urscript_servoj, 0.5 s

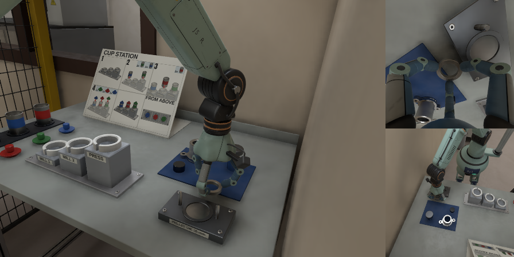R joints 30 35 97 6 41 -150, 440 -264 888, 0 0 -100, -44 90 0, 44, tips 0 -31 133, 26 15 133, -25 14 133. Torso joints 275. Camera -54 -390 1259, 86 32 -40, 36 -93 5
servoj([0.5245, 0.6127, 1.6896, 0.1116, 0.7202, -2.6254])
rq_move(176)
set_thumb([0.000, -0.031, 0.133])
set_index([0.026, 0.015, 0.133])
set_middle([-0.025, 0.014, 0.133])
set_torso([0.275])

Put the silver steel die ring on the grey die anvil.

servoj([0.5574, 0.5455, 1.8364, 0.1266, 0.6470, -2.6755])
rq_move(203)
set_thumb([0.000, -0.028, 0.132])
set_index([0.020, 0.012, 0.130])
set_middle([-0.019, 0.013, 0.130])
